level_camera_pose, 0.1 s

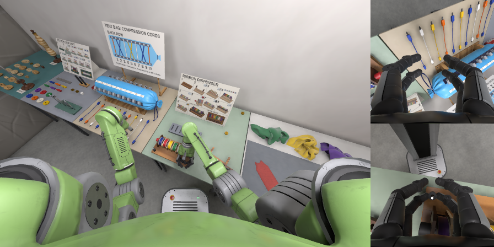R -4 774 201, -10 88 -46, -98 -1 21, 12, tips 18 -14 147, 18 14 146, -18 14 147, -18 -14 147. L -365 625 384, -25 88 40, -67 -45 59, 44, tips 18 30 147, 18 -30 147, -18 -30 147, -18 30 147. Base. Head 0 57. Camera 823, 0 84 54, 100 0 0
R499694300490588454402499521012t500500500i500500500m500500500r500500500 L409656346475588540433455559044t500500500i500500500m500500500r500500500 B500500500 E500500

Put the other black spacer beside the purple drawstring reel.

R499694300490588454402499521016t500497500i500503500m500496498r500503498 Lt500499500 E499500
